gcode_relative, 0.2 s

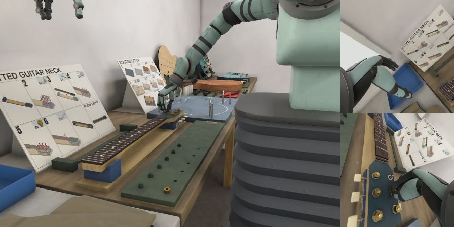R 484 -327 58, 0 0 -100, 69 72 0, 0, tips 12 33 104, 20 46 105, 5 45 105. L 501 253 390, 0 0 -100, -100 0 0, 70, tips 12 2 105, 18 -80 105, 3 -81 105. Base. Camera 78 774 329, 32 -92 -24, -94 -33 0

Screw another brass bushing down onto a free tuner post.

T1 G91 G1 X0.3 Y0.4 Z-0.2 A0.1 B0.1 C-22.4 S0.0
T1 M100 (thumb) -0.3 -1.1 0.2
T1 M100 (index) 0.4 1.3 -0.2
